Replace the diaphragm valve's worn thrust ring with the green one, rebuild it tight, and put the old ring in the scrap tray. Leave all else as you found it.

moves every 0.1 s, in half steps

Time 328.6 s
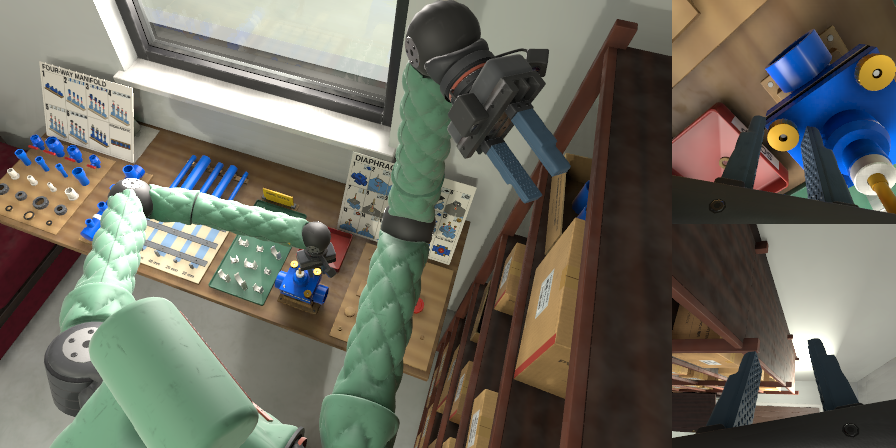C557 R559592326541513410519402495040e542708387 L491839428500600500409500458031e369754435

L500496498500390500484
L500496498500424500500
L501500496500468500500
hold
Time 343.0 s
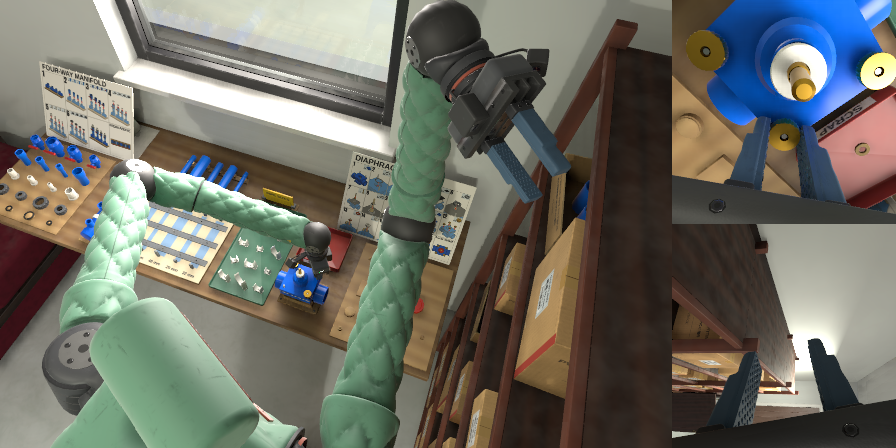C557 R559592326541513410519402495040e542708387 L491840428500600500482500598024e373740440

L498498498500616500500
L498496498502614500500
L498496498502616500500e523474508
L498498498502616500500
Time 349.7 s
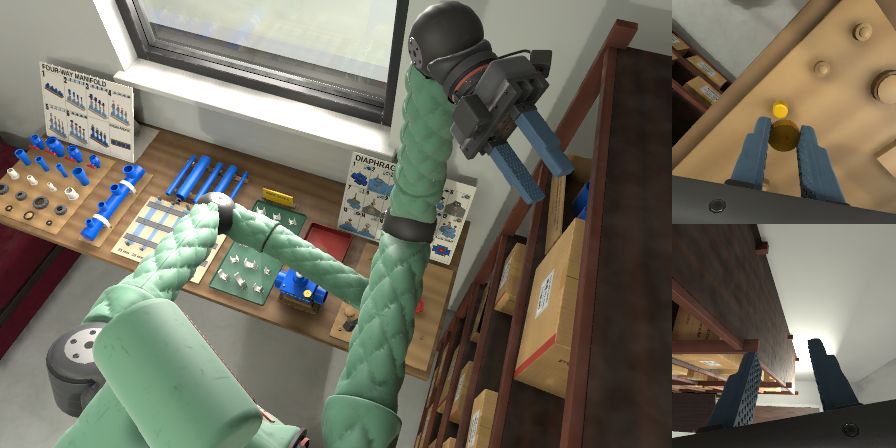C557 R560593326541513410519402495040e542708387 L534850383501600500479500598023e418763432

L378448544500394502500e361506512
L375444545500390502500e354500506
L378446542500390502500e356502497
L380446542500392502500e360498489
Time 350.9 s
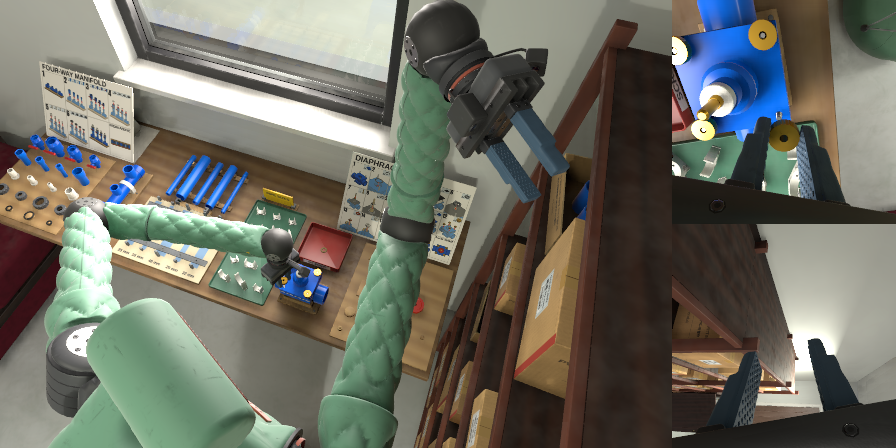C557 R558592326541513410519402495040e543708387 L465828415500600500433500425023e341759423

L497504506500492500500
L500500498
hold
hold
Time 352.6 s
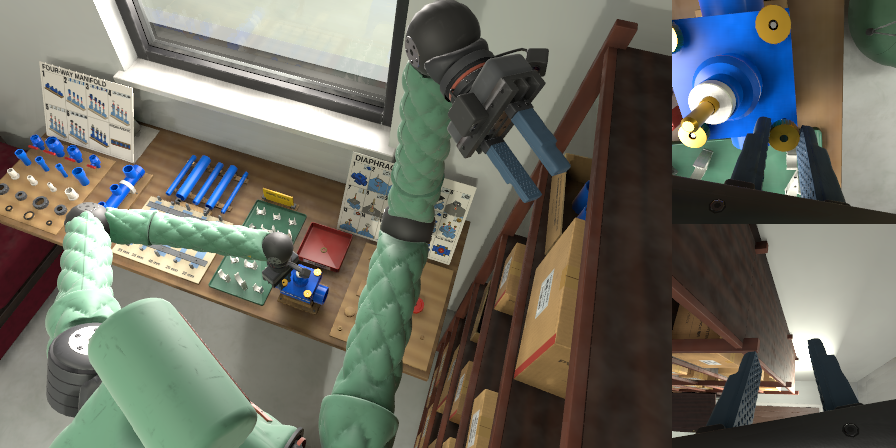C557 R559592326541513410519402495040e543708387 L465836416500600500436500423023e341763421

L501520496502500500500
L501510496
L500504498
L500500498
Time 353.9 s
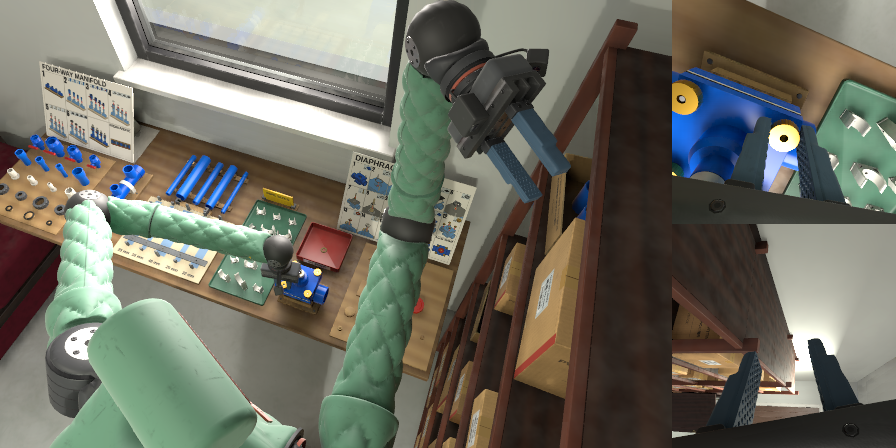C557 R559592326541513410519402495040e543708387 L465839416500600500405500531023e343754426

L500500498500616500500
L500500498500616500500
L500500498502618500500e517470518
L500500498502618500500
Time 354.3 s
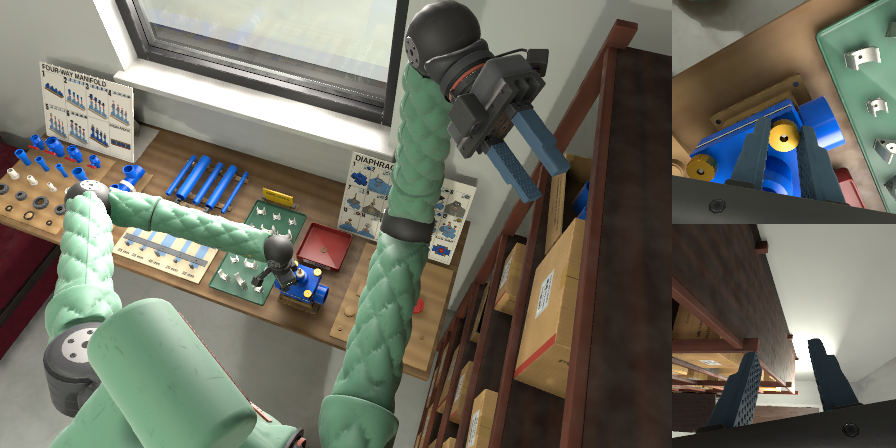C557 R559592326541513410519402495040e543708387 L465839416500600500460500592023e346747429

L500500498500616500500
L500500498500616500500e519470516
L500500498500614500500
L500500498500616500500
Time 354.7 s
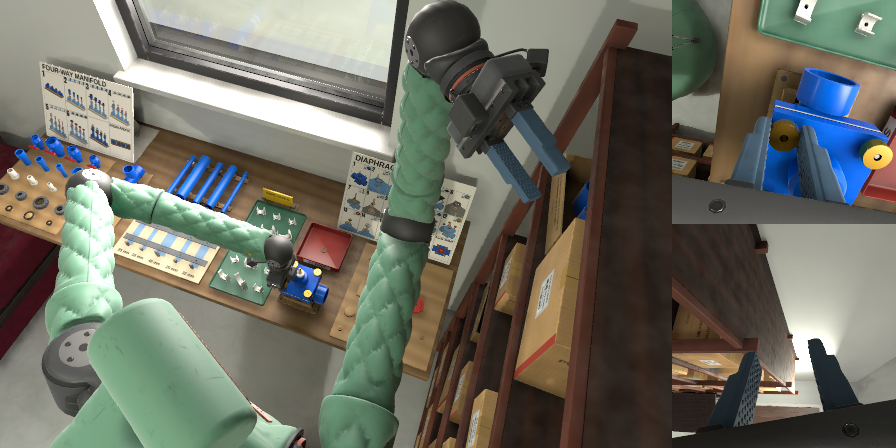C557 R559592326541513410519402495040e543708387 L465839416500600500543500590023e348740432

L500500498502618500500e521466516
L500500498502616500500
L502500498500616500500
L500498498500616500500
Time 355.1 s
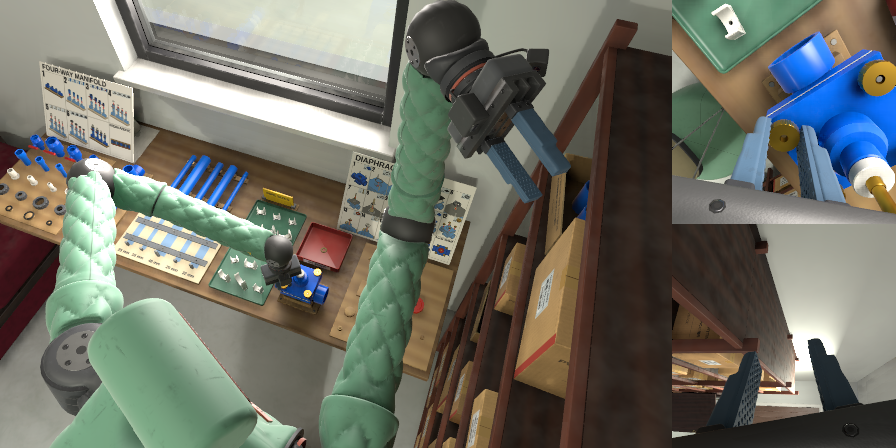C557 R559592326541513410519402495040e542708387 L465839416500600500596500527023e351733435

L500498498502616500500e528470514
L501498496502616500500
L501500496500618500500e530466514
L501498496500616500500
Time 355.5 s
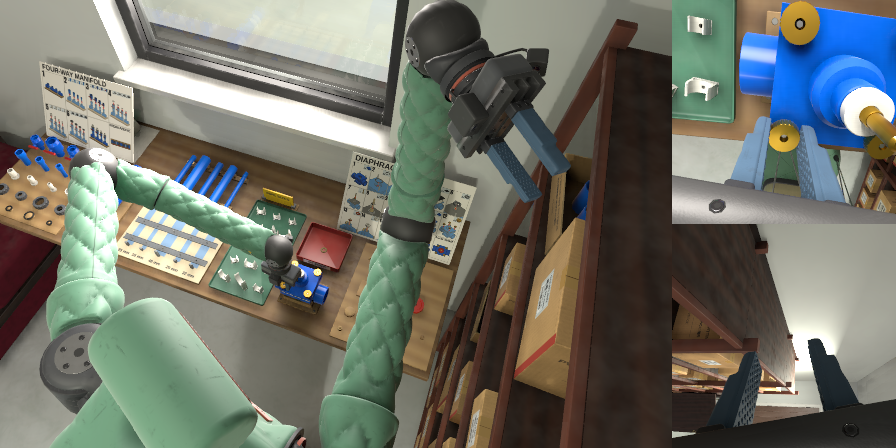C557 R559592326541513410519402495040e543708387 L465839416500600500589500454023e355726438

L501500496502616500500
L501500496502614500500e534466513
L500498498500578500500
L500498498500534502500
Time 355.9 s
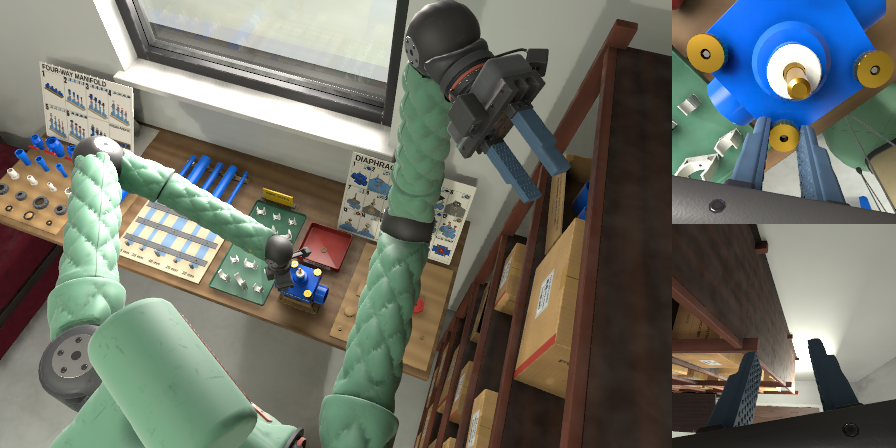C557 R559592326541513410519402495040e542708387 L465839416501600500528500404023e360719440

hold
hold
L501500496500500500515
L501500496500500500508
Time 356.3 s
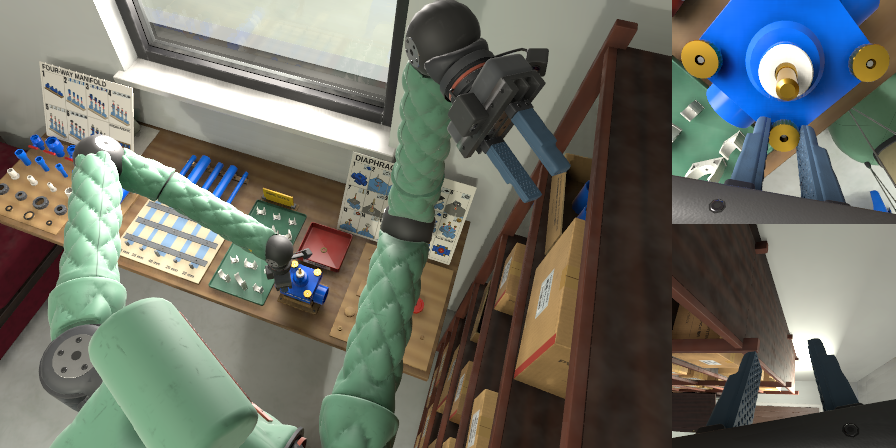C557 R559592326541513410519402495040e542708387 L465839416500600500521500402027e360718440

hold
hold
L502496498
hold
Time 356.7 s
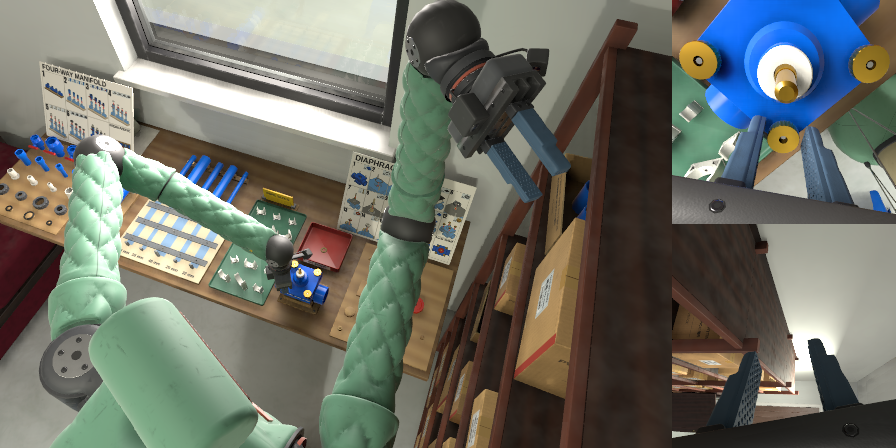C557 R559592326541513410519402495040e543708387 L465839416500600500521500402031e360719440

L500496498500496500500
L499496496500462500500
L501498496502416500500
L500498498502390500500
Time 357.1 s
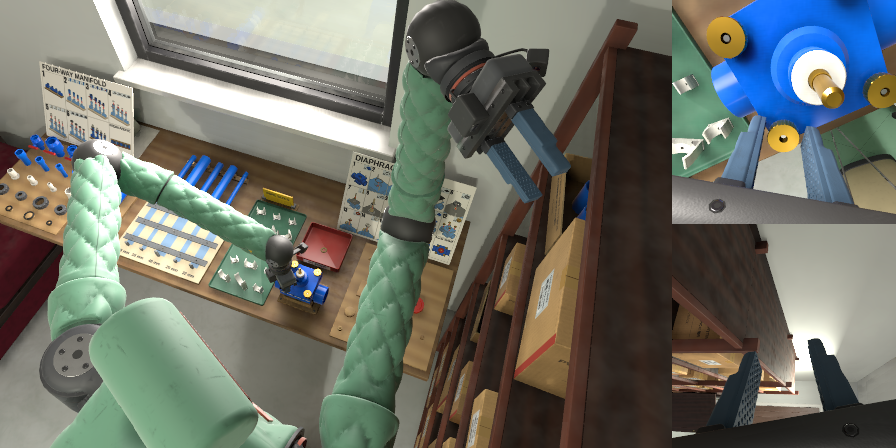C557 R559592326541513410519402495040e542708387 L465839416500600500548500412031e358722439

L501498496500384500500e485538491
L501498496500386500500
L500498498500384500500
L500498498500386498500e486536489
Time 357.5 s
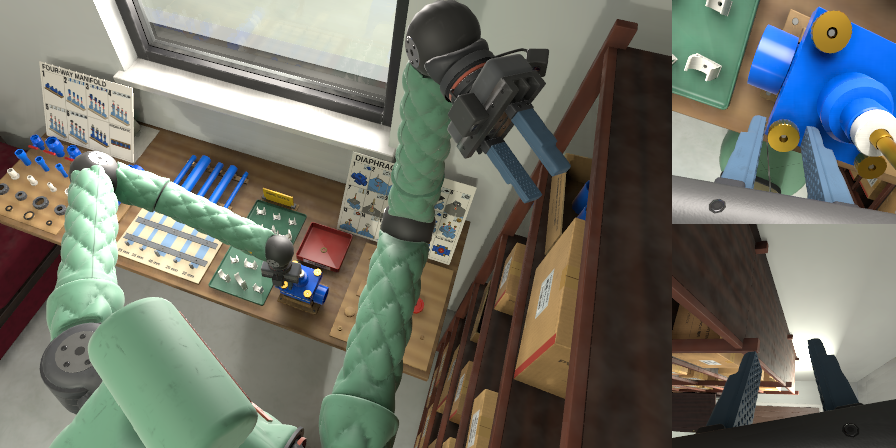C557 R559592326541513410519402495040e543708387 L465839416500600500599500489031e354730437

L501498496500384500500
L501496496500382500500
L500496498500386500500e488536488
L500498498502384500500
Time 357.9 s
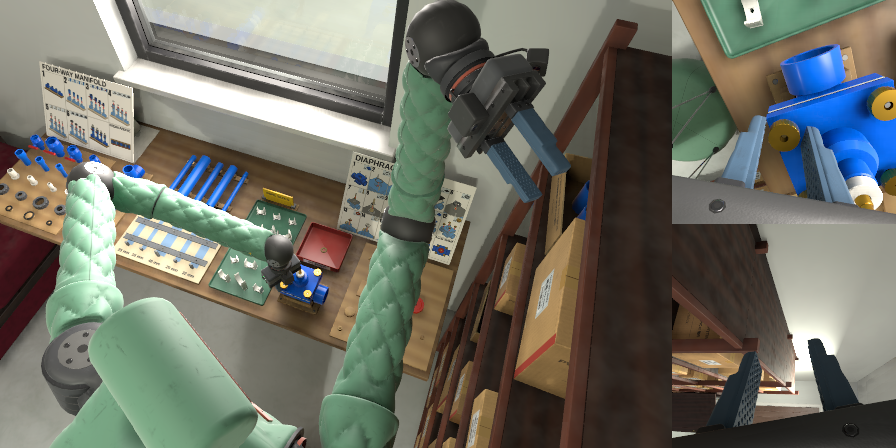C557 R559592326541513410519402495040e543708387 L465839416500600500573500568031e350737434

L503498496502386500500e492532490
L501498496500384500500
L500496498500384500500
L500498498502384500500e492534488
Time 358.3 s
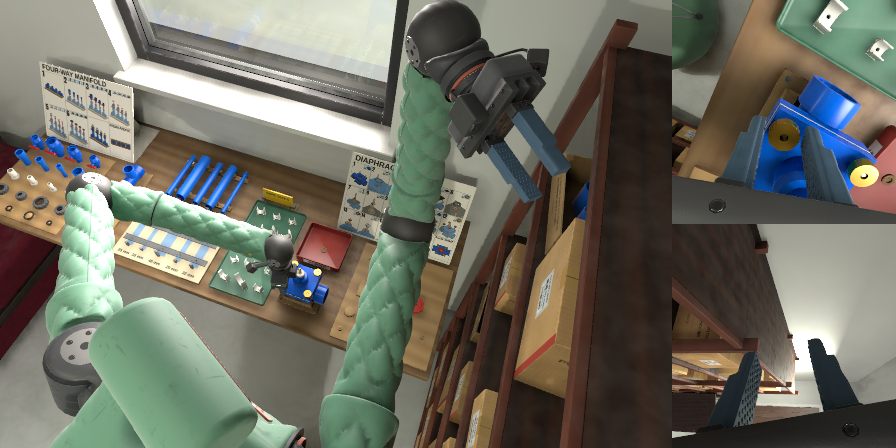C557 R559592326541513410519402495040e543708387 L465839416500600500497500600031e347744431

L501498496502386500500
L501498496500384500500
L500498498500384500500e494532487
L500498498502384500500
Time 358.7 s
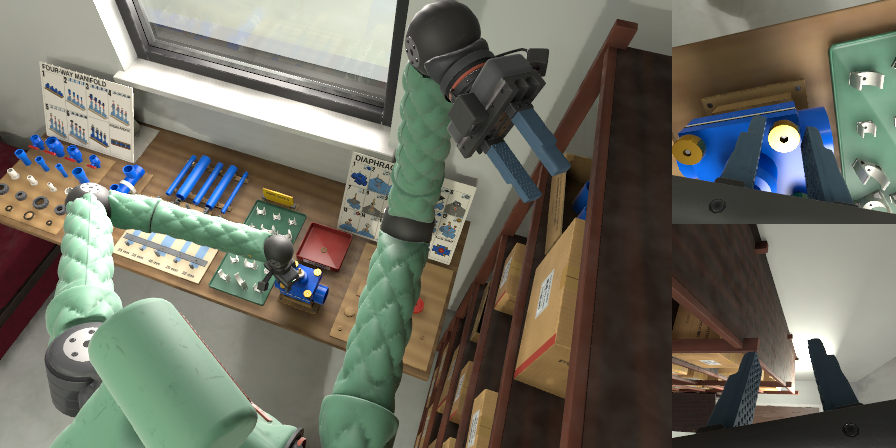C557 R559592326541513410519402495040e543708387 L465839416500600500423500564031e344750428

L502496498502386500500
L501498496500384500500e497534485
L501498496500382500500
L502496498502386500500
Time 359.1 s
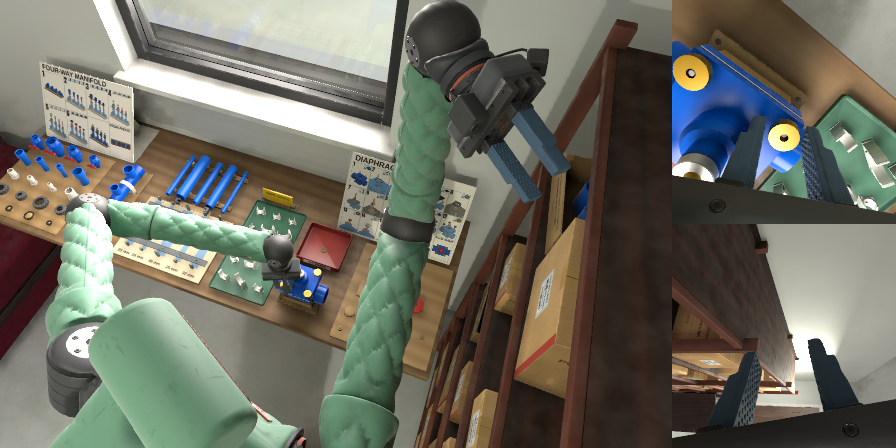C557 R559592326541513410519402495040e543708387 L465839416500600500401500484031e342757425

L501498496502384500500e499534484
L501498496500384500484
L501498496500416500500
L500498498500462500500
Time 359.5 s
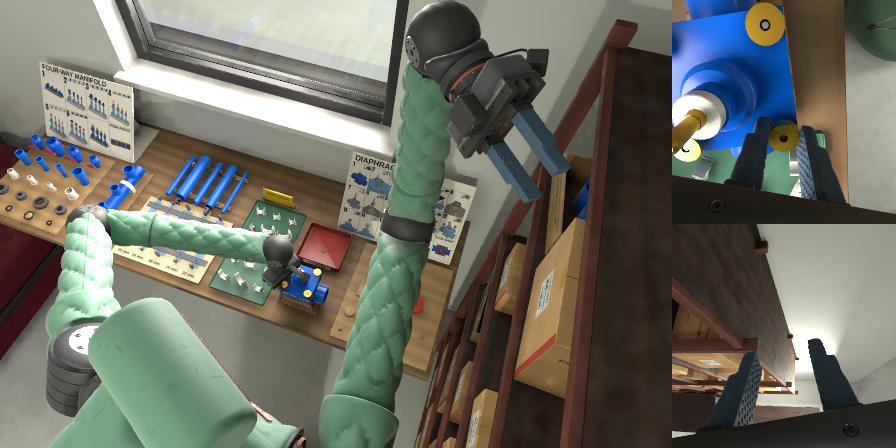C557 R559592326541513410519402495040e543708387 L465839416500600500435500424023e341764421

L500498498500490500500
hold
L500498498502530500500
L500498498502576500500e511474518
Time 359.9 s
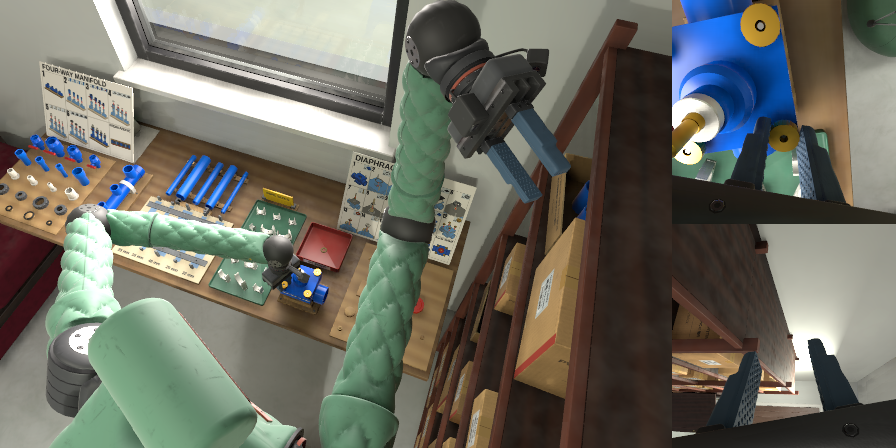C557 R559592326541513410519402495040e543708387 L465839416500600500425500434023e341764421

L500498498500606500500
L500498498500616500500
L500498498500616500500e513470519
L500498498502616500500
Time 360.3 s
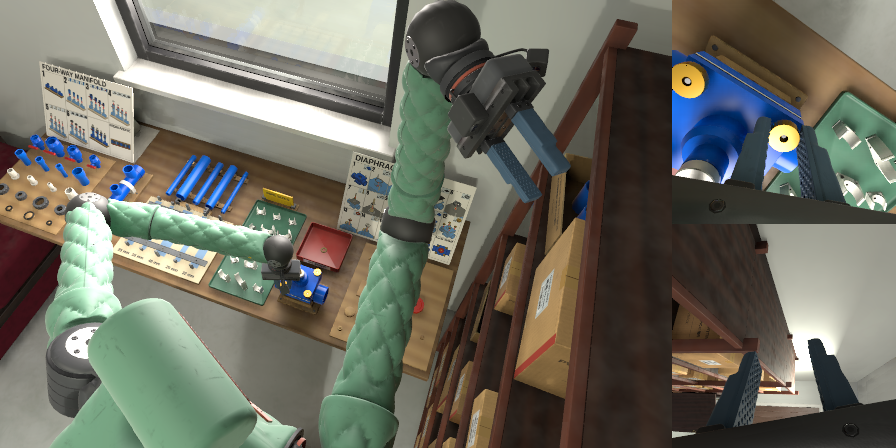C557 R559592326541513410519402495040e543708387 L465839416500600500401500511023e343757425

L502498498502616500500e514466521
L502498498500616500500
L502498498500616500500
L502498498500614500500e517468518
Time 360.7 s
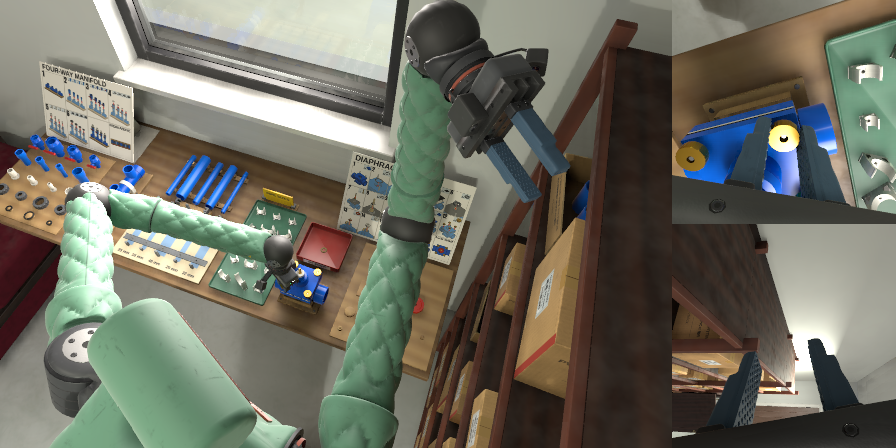C557 R559592326541513410519402495040e542708387 L465839416500600500444500583023e345750428

L502498498500616500500
L503498496500616500500
L503498496500614500500e515472515
L503498496500618500500
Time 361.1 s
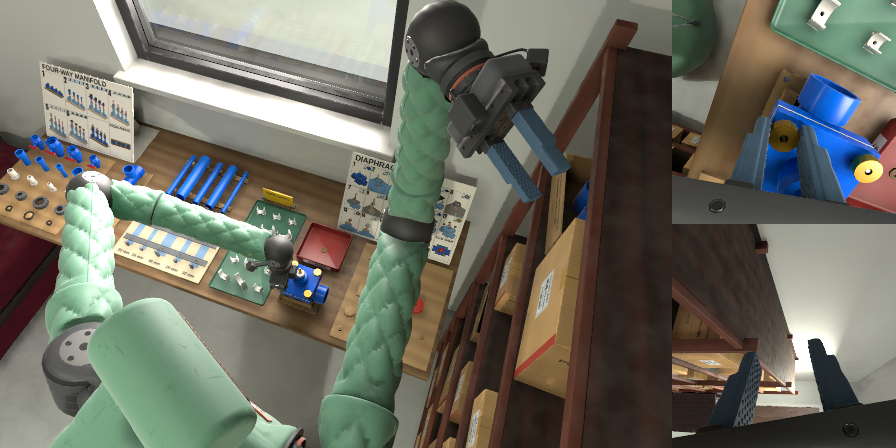C557 R559592326541513410519402495040e543708387 L465839416500600500515500599023e347743432

L503498496500616500500e519468516
L503498496500614500500
L501498496500614500500
L501498496500616500500e518470514
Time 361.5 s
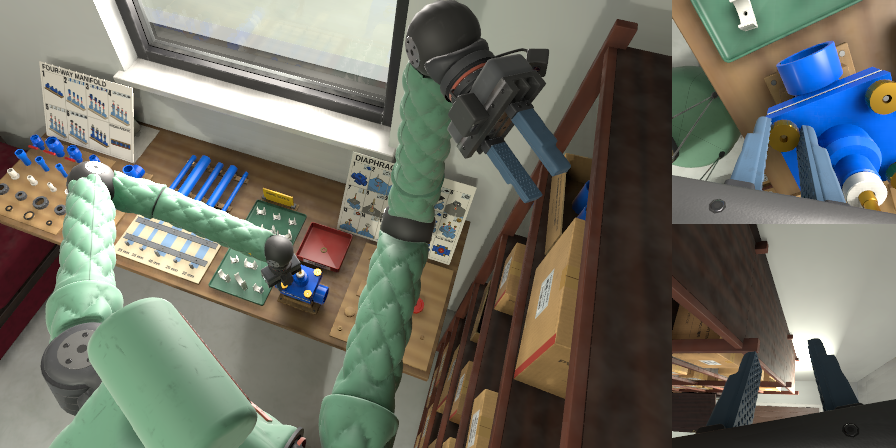C557 R559592326541513410519402495040e543708387 L465839416500600500584500555023e350736434

L501498496500618500500
L501498496500618500500e524466515
L501498496500616500500
L501498496500616500500
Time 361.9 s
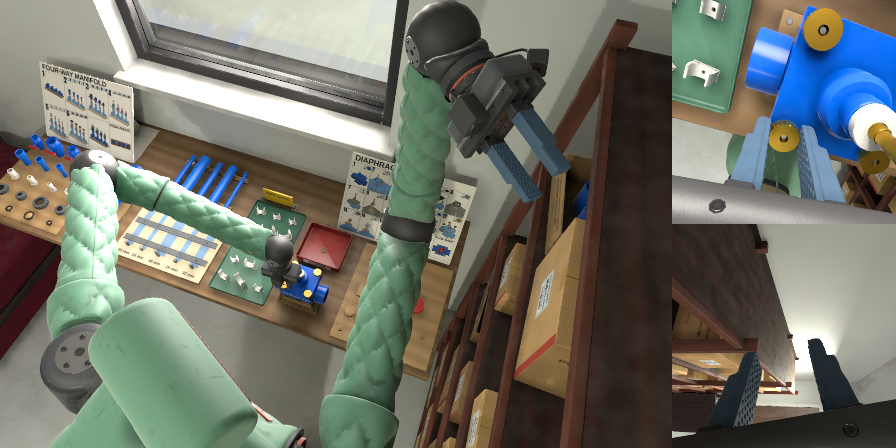C557 R559592326541513410519402495040e543708387 L465839416500600500593500462023e354729437

L501498496500616500500e528464514
L501498496500616500500
L500498498500618500500
L500498498500594502500
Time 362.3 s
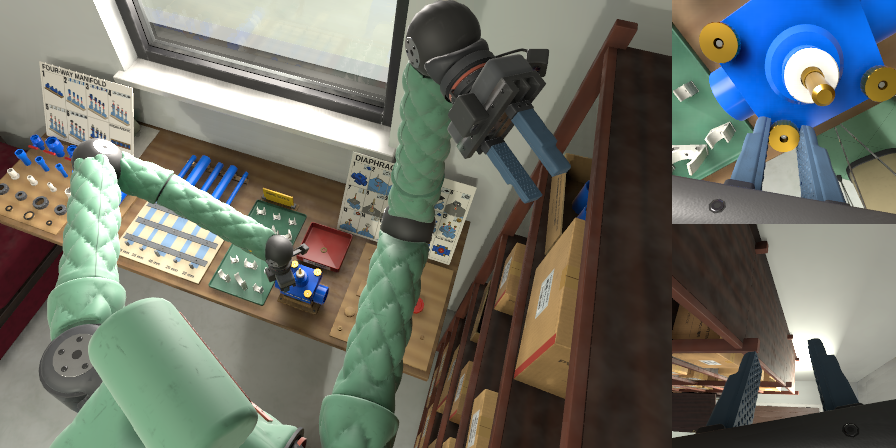C557 R559592326541513410519402495040e542708387 L465839416500600500533500406023e358721439

L500498498500550502500
hold
hold
L500496498502500500514
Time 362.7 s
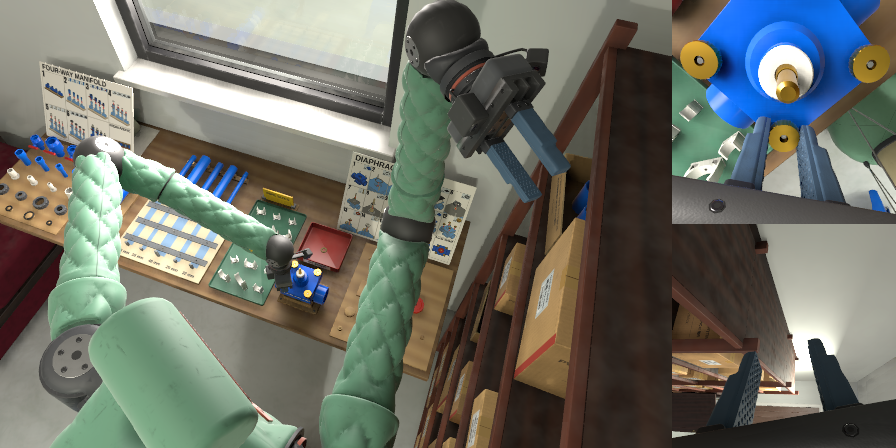C557 R559592326541513410519402495040e542708387 L465839416500600500521500402023e360719440

L500496498502500500508
hold
L501498496
L501498496500494500500
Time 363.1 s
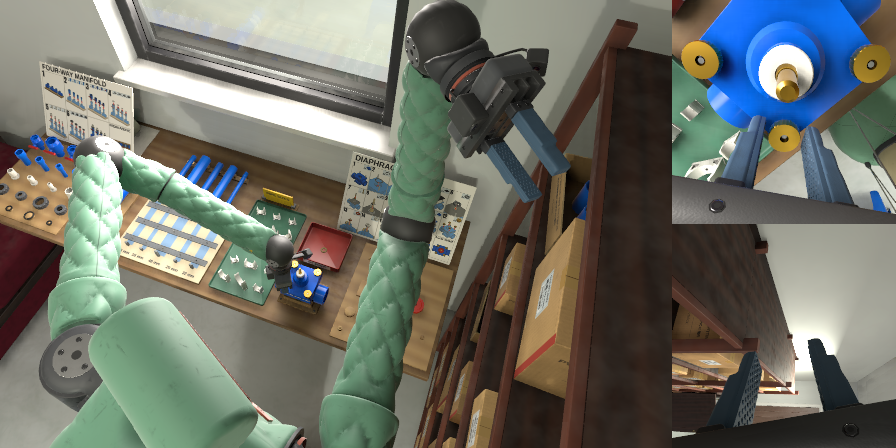C557 R559592326541513410519402495040e542708387 L465839416500600500521500402031e360719440

L501498496500458500500e500516498
L500496498500414500500
L500498498500390500500e483534493
L500498498500384500500
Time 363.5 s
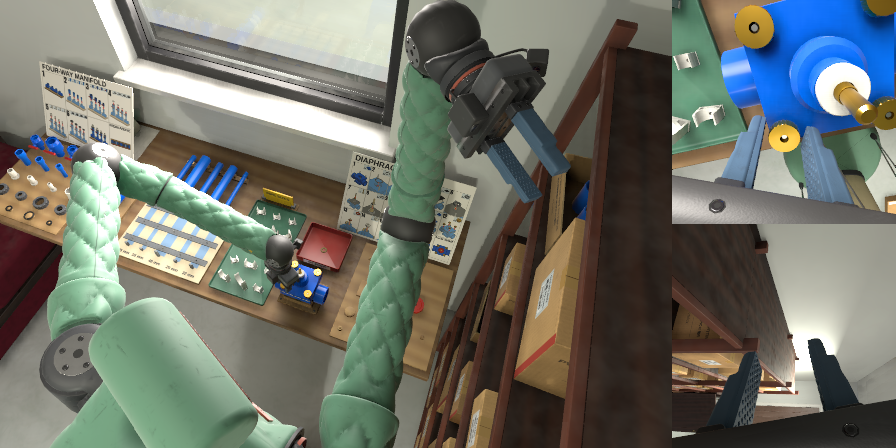C557 R559592326541513410519402495040e542708387 L465839416500600500574500433031e357724439

L501498496500384500500
L501498496502382500500
L501498496502384500500e488538489
L501498496500384498500
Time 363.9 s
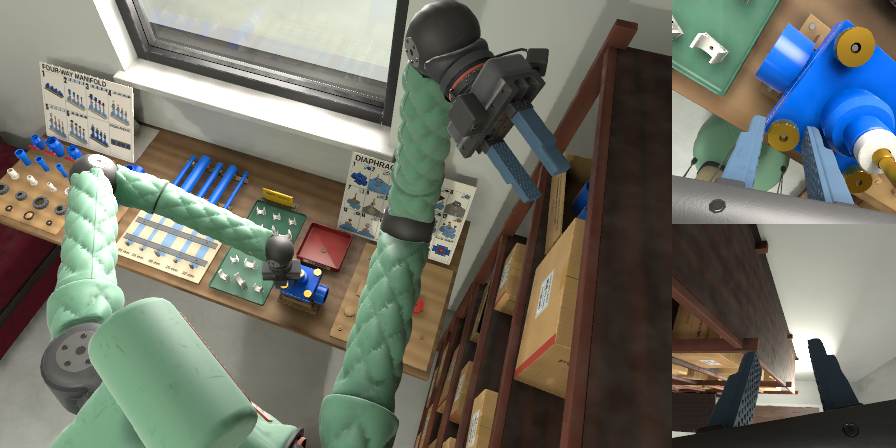C557 R559592326541513410519402495040e543708387 L465839416500600500599500513031e353732436

L500498498500384498500e488530489
L500498498500386500500
L502496498500384500500
L501498496500382500500
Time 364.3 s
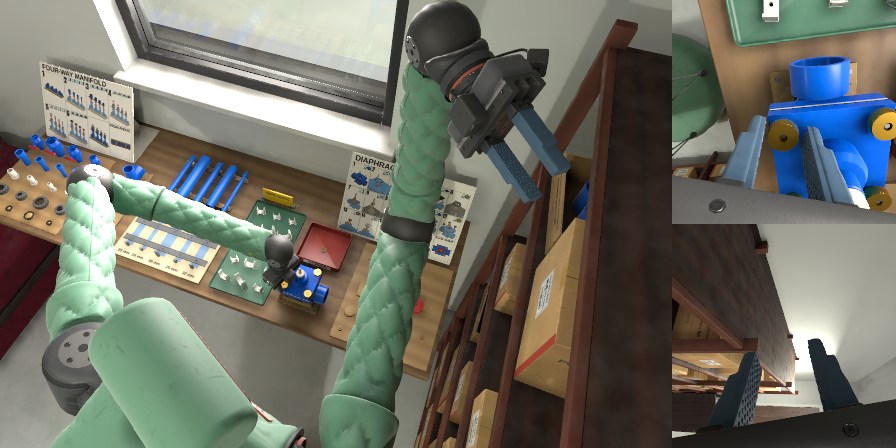C557 R559592326541513410519402495040e543708387 L465839416500600500556500583031e349738433

L501498496502382500500e492534488
L501498496502384500500
L500498498500386500500
L498498498500384500500e492534486
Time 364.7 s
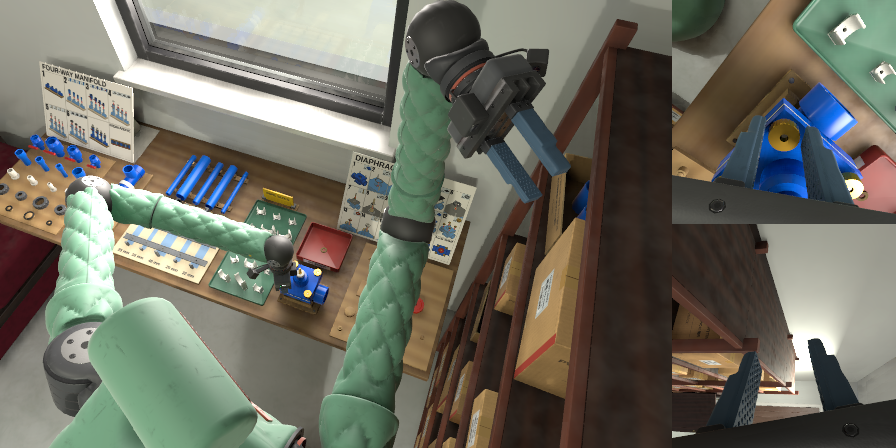C557 R559592326541513410519402495040e543708387 L465839416500600500475500597031e346746430

L500498498500384500500
L501498496500382500500e496532487
L501498496502386500500
L502496498502384500500
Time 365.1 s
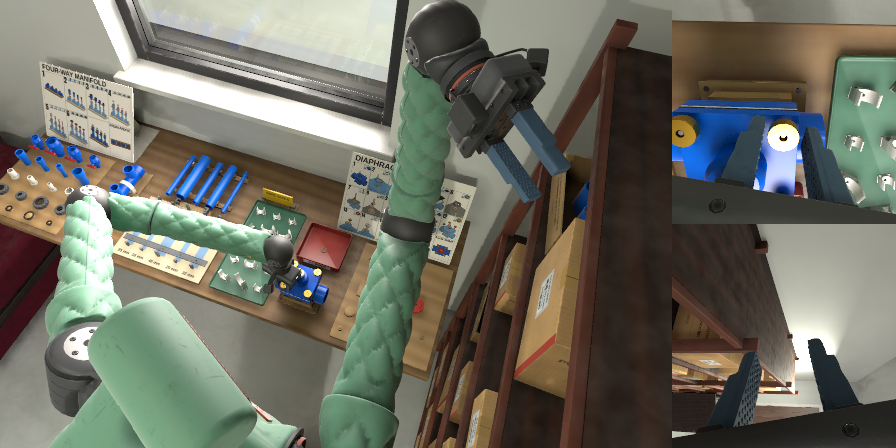C557 R559592326541513410519402495040e543708387 L465839416500600500416500554031e344752427

L501498496500382500500e497534485
L500498498500384500500
L502496498500386500500
L501498496500384500500e499534485
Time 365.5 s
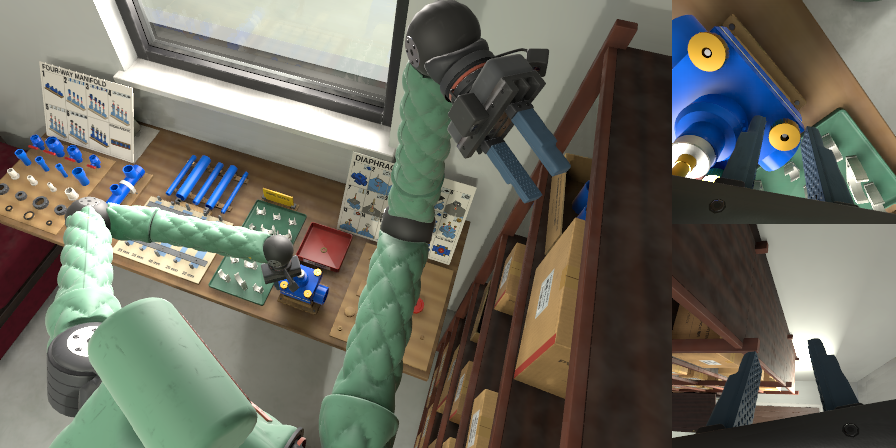C557 R559592326541513410519402495040e543708387 L465839416500600500408500461031e342759423

L501498496502386500484
L501498496502418500500
L500498498500464500500
hold
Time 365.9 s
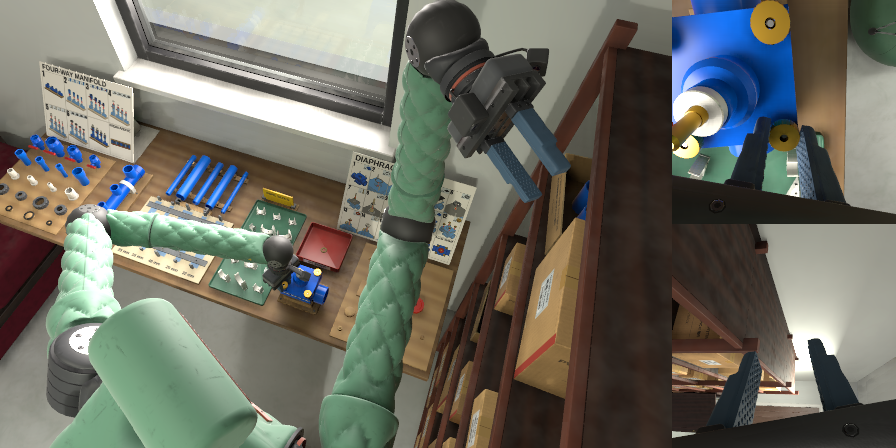C557 R559592326541513410519402495040e543708387 L465839416500600500436500423023e341764421

L500498498
L500498498500534500491
L500498498500580500500e511476516
L500498498500608500500
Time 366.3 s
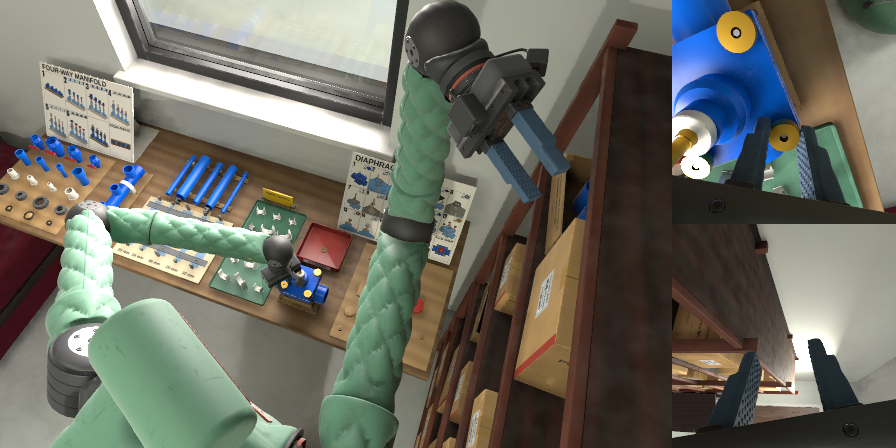C557 R559592326541513410519402495040e543708387 L465839416500600500417500444023e341762422

L500498498502614500500
L500498498502616500500e514464521
L500498498500614500500
L501498496500616500500
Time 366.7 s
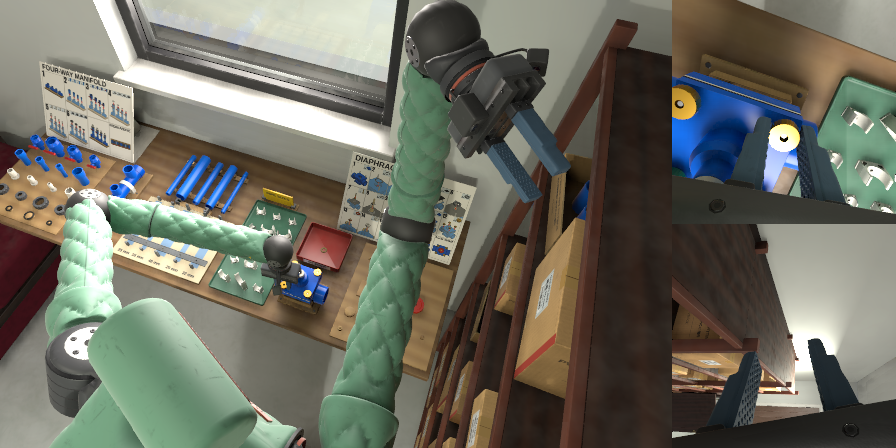C557 R559592326541513410519402495040e543708387 L465839416500600500406500534023e343754426

L501498496500614500500
L501498496500618500500e517466520
L501498496500616500500
L500498498500614500500
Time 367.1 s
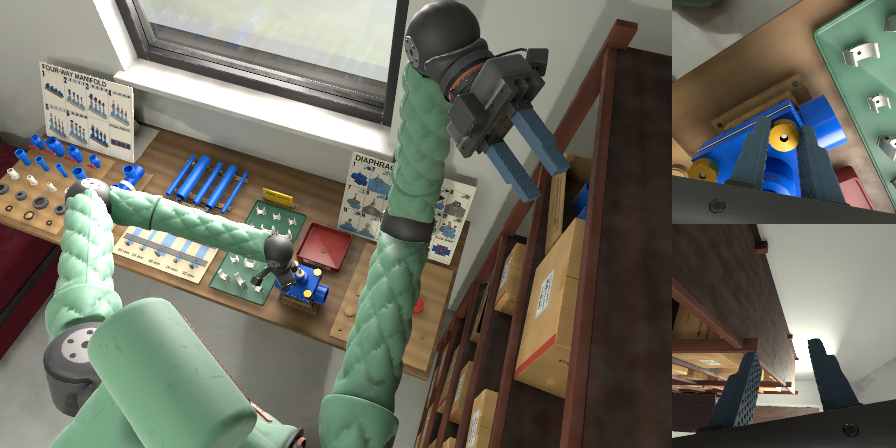C557 R559592326541513410519402495040e542708387 L465839416500600500464500593023e346748429

L500498498500616500500e517470516
L500498498502616500500
L500498498500616500500
L500498498500614500500e519470516
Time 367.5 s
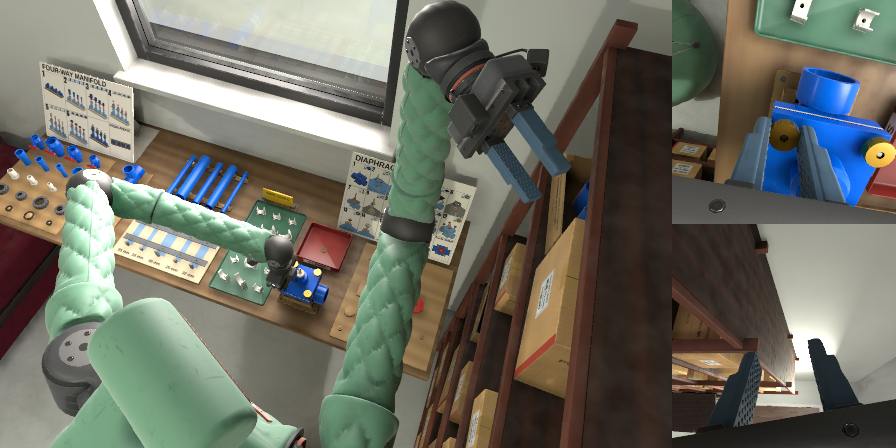C557 R559592326541513410519402495040e543708387 L465839416500600500547500588023e348741432

L501498496500616500500
L503498496500616500500
L503498496500616500500e520470514
L500498498500618500500
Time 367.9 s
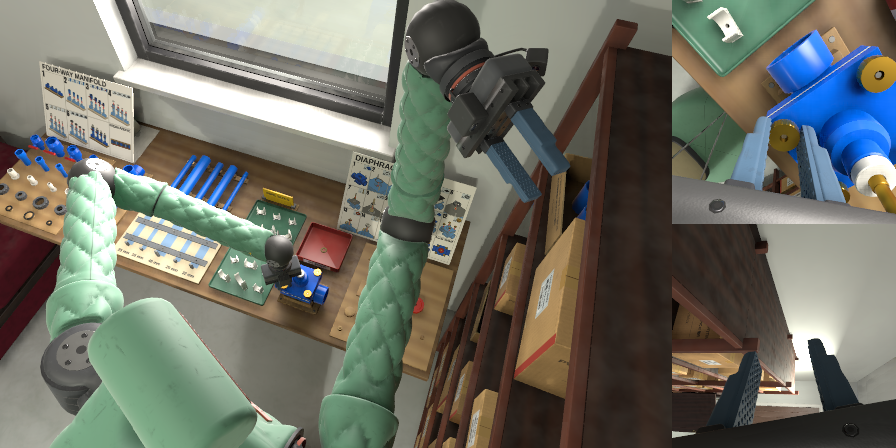C557 R559592326541513410519402495040e542708387 L465839416500600500598500522023e351734435

L500498498500616500500e524464515
L500498498500614500500
L502498498502616500500
L502498498502614500500e526468513
